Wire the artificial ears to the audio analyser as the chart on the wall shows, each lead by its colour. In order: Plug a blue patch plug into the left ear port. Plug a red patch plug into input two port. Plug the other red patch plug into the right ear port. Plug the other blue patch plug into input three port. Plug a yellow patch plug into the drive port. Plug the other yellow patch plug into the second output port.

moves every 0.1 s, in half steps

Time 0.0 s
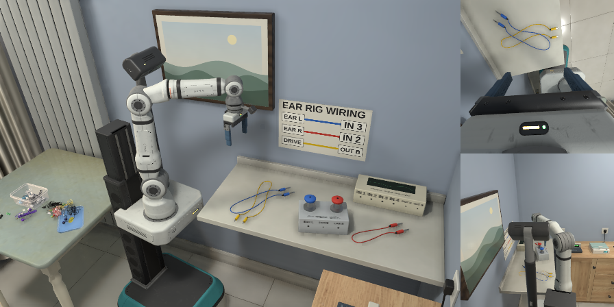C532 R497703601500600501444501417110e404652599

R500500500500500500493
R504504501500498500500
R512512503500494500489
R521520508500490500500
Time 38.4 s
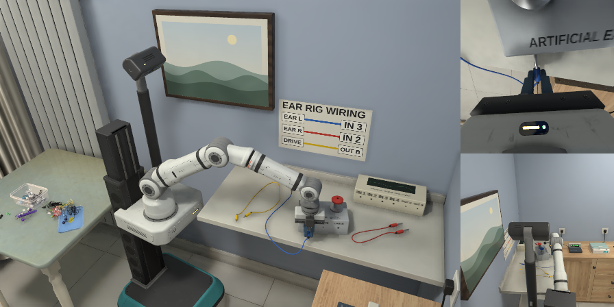C532 R563781535500600500599500484013e480698567

hold
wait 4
R499500502
R499500504
R500498506
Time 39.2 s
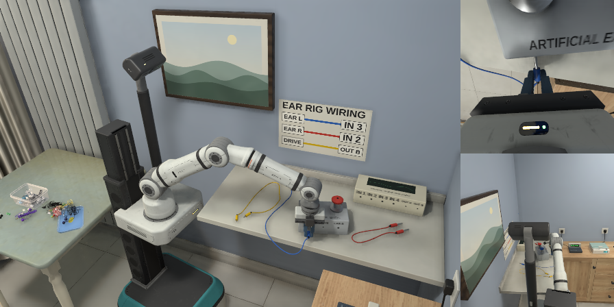C532 R563782535500600500599500484013e480698568

R500498508
R499498510
R501500511
R501498511
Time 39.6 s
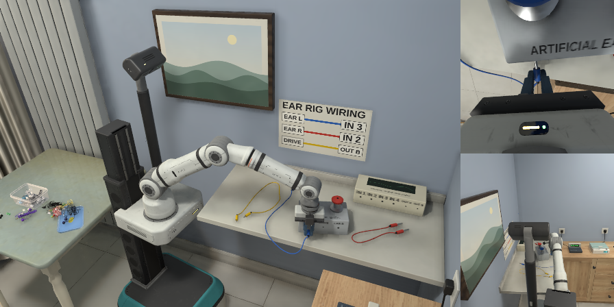C532 R563782537500600500599500484013e480697569

R501498513
R501498513
R501500513
R500498515
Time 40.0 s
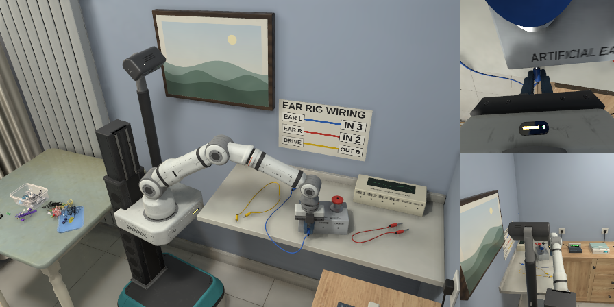C532 R564782539500600500599500484013e480697570

R502498515
R503498513
R501498513
R499498502500500500500
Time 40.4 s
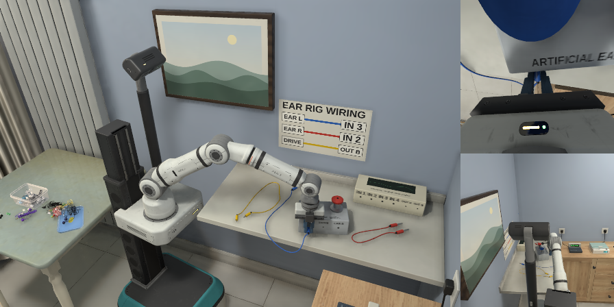C532 R564782540500600500599500484013e480696571

hold
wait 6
R499498502
R501498504
R500498506
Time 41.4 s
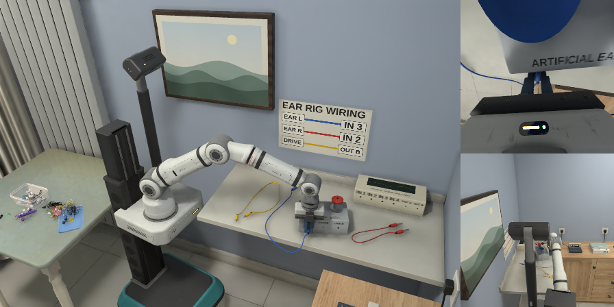C532 R564781541500600499599500484013e480696571

R502498509
hold
R501498513
R502500515
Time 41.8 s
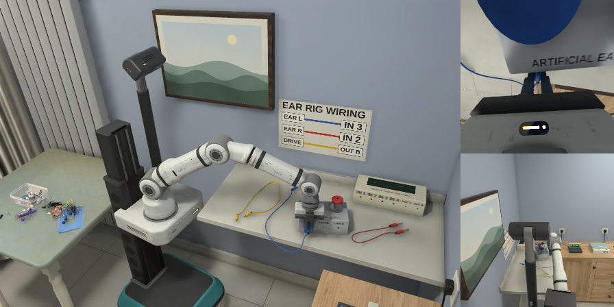C532 R564781541499600499599500484013e480696571

hold
hold
R501500513
R501500513
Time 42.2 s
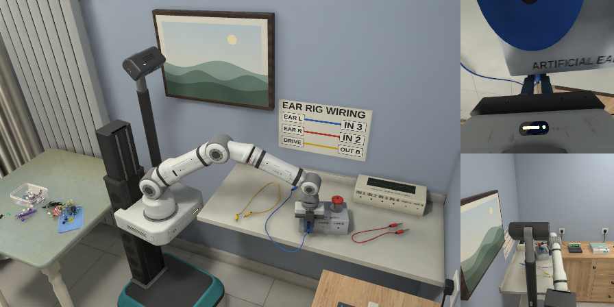C532 R564781542500600499599500484013e480696571

R503500513
R501500511
R501500511
R501500511
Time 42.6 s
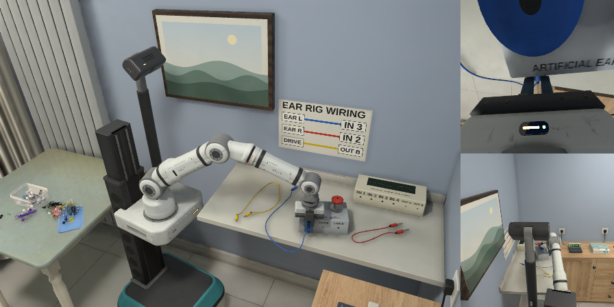C532 R564781542500600499599500484013e480696572

R501500511
hold
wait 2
R502500509
R501500511
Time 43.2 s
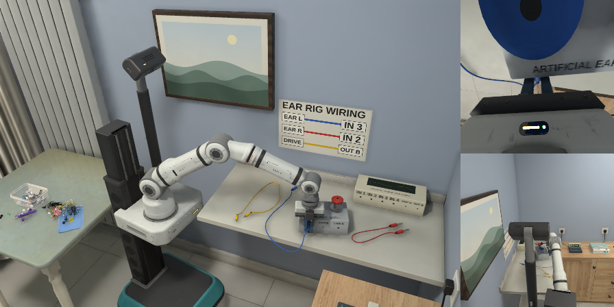C532 R564781543499600499599500484013e480696572

R503500511
hold
R501500511
hold
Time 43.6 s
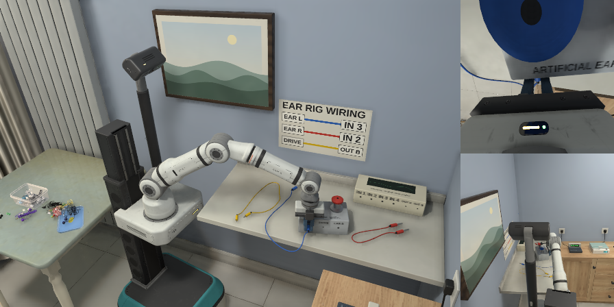C532 R564781543499600499599500484013e480696572

R503500513
hold
R502500515
hold
R502500517
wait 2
R501500513
R500500508
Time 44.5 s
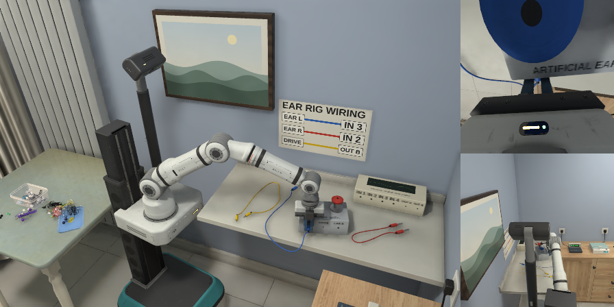C532 R564781543500600498599500484013e480695573

R501500504
R499500502
R499500498
hold
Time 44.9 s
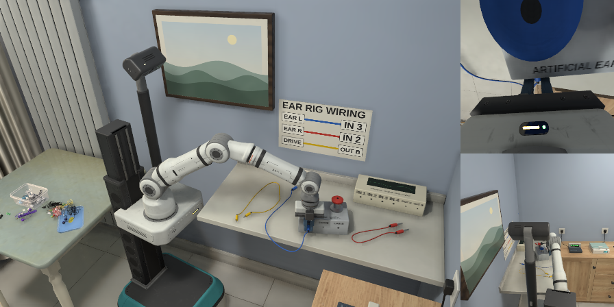C532 R564782543500600500599500484013e480696572

R499500496502500501500
hold
hold
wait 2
R499498498498500499517
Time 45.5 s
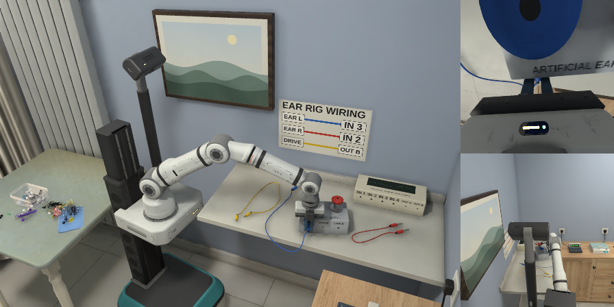C532 R564782543499600501599501484013e480696572

R498498499
hold
hold
hold
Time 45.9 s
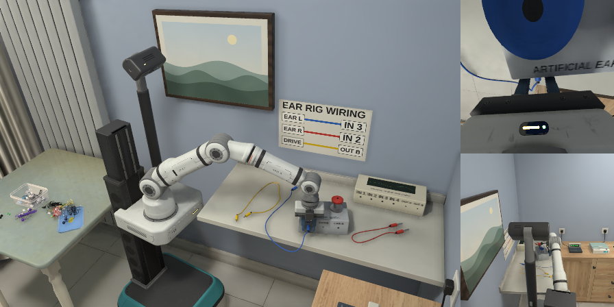C532 R564781543499600500599501484030e480696572

R500500500
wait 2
R500492500
R500482500500500500504
R501472498
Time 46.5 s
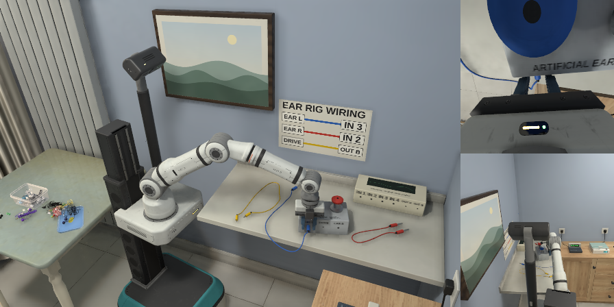C532 R564779543500600500599500484034e480695572

R501464498
R499456498502500501497
R497446497502502501500
R491436494500508500500
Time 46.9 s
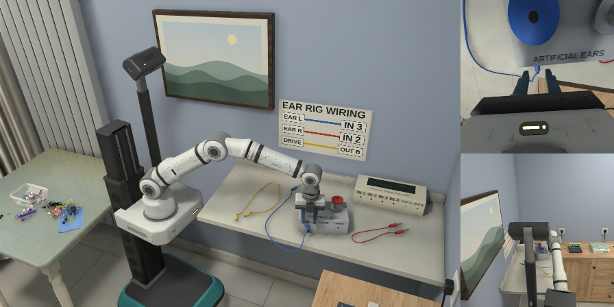C532 R564770542499600501599501483034e478694572

R487428493500516500508
R479426492500518500500
R473430493500518500500
R467434493500518500500
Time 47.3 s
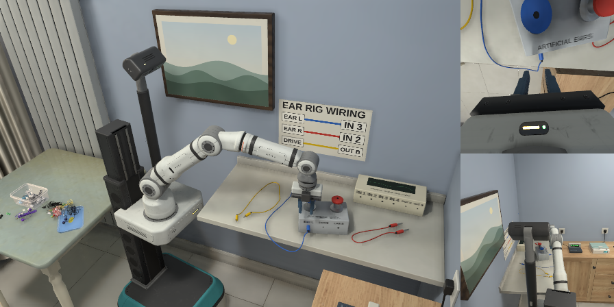C532 R560755541500600500596500471032e474688572

R461436492500518500500
R456438493500518500500
R452442494499518502504
R452448494499514502500
